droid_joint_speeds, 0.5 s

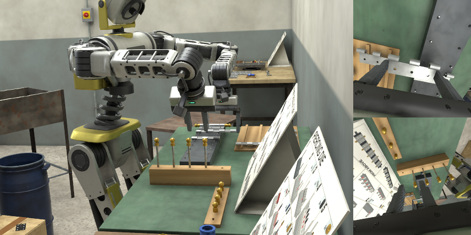R joints 94 50 -95 53 124 -98 -103, 511 -342 205, -16 50 -85, -96 -29 0, 33. L joints 79 35 -93 110 -102 84 3, 388 107 77, 0 0 -100, -96 -29 0, 100. Torso joints 437. Base. Camera 1067 -1470 511, -47 86 -22, 88 47 -5

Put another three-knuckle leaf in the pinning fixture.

[0.00, 0.00, 0.00, 0.00, 0.00, 0.00, 0.00, 0.70, -0.06, -0.41, -0.02, 0.02, -0.08, 0.05, 0.43, 0.17, 0.000, 0.000, 0.000, 0.000]
